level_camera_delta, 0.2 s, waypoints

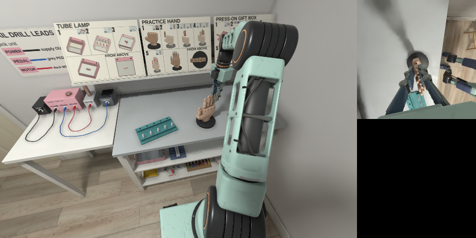R 211 470 632, 0 100 0, 48 0 -88, 16. Camera 662, 0 72 69, 100 0 0

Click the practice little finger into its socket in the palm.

R500508500500500500484
